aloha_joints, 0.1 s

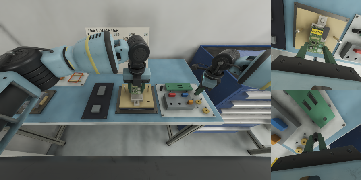R joints 119 59 -99 96 -90 83 -24, 524 -366 893, 1 0 -100, 87 -49 0, 16. L joints 119 11 -87 90 91 -93 -101, 487 -5 953, 0 1 -100, 2 -100 -1, 51. Torso joints 403. Base. Head 0 50. Camera 192 0 1303, 64 0 -77, 0 -100 0
[2.070, 0.199, -1.526, 1.567, 1.594, -1.628, -1.756, 0.46, 2.084, 1.034, -1.727, 1.670, -1.564, 1.444, -0.420, 0.15, 0.403, 0.000, 0.000, 0.000, -0.001, 0.872]

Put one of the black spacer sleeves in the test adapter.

[2.031, 0.200, -1.550, 1.573, 1.552, -1.587, -1.759, 0.37, 2.082, 1.032, -1.728, 1.670, -1.564, 1.444, -0.418, 0.00, 0.404, 0.000, 0.000, 0.000, 0.001, 0.870]
